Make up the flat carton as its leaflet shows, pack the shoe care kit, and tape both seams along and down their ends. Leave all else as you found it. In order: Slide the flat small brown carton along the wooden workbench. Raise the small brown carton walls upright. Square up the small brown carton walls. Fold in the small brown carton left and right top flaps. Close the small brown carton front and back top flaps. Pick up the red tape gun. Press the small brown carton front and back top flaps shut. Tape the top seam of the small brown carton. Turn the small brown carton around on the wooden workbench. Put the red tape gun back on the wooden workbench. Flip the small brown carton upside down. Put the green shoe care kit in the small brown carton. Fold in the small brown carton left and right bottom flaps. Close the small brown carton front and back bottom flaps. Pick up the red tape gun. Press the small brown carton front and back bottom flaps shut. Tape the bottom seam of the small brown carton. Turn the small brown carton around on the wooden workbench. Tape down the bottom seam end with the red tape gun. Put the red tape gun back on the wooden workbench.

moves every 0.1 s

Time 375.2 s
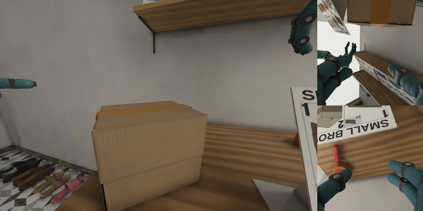C514 R581485304514595528412500547056t500463646i512536647m488535647e632447246 L437504295595501532468500595056t500537646i512464647m488465647e365471211 E488514

L501500496
hold
hold
hold
B500501499
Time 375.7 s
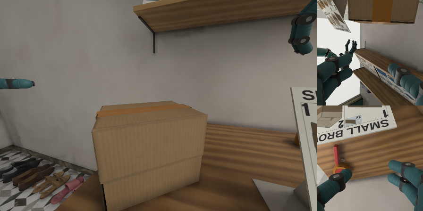C514 R581485304514595528412500547056t500463646i512536647m488535647e632447246 L437504295595500532468500595056t500537646i512464647m488465647e365472210 E488514

B500503497
B500505494
B500507491
B500509488
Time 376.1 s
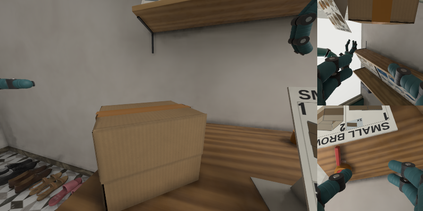C514 R581485304514595528412500547056t500463646i512536647m488535647e633447247 L437504295595500532468500595056t500537646i512464647m488465647e366472210 E488514

B500511486
B501513484
B501514482
B500516479
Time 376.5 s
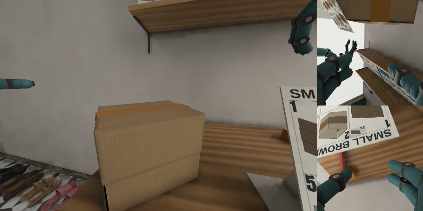C514 R581485304514595528412500547056t500463646i512536647m488535647e633447247 L437504295595500532468500595056t500537646i512464647m488465647e366472209 E488514

B500518477
B501520475
B501522472
B501524470
